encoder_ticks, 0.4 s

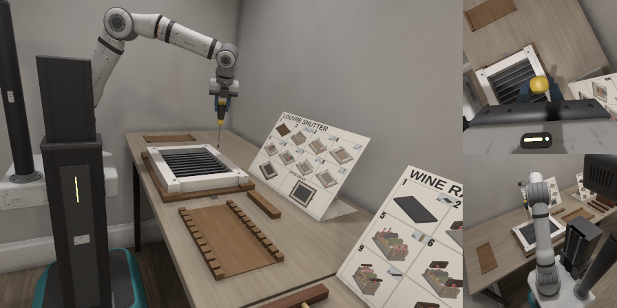R joints 116 23 83 26 77 -102, -100 -535 263, 39 -16 -91, -36 -93 0, 33. Torso joints 429. Base. Camera -1104 -59 445, 83 -45 -32, -45 -89 9
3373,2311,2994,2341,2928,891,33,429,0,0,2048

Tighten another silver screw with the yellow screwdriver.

3445,2405,2847,2317,3045,752,0,429,0,0,2048
